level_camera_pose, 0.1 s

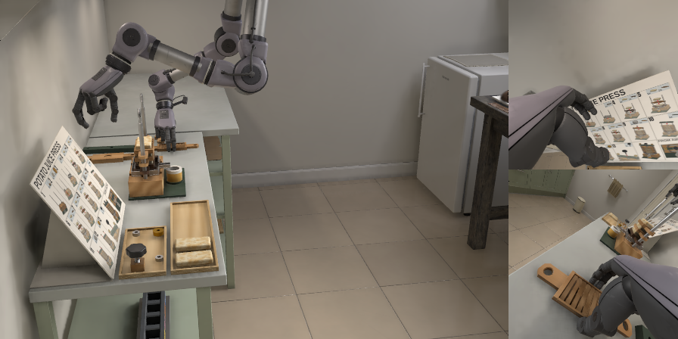R -331 742 2103, 0 100 0, 14 0 -99, 60, tips 15 9 124, 24 84 126, 5 84 126, -11 40 66, -27 37 59. L -403 429 1418, 1 100 0, 86 -1 50, 59, tips 15 -10 124, 24 -84 125, 5 -84 125, -11 -40 66, -27 -38 59. Base. Camera 757, -1 37 93, 100 2 0
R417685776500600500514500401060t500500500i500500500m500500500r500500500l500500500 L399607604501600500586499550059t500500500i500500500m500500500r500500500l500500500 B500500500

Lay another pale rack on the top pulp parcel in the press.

R417685776500600500514500401040i499493500m500493500r500500499 Lr500499499
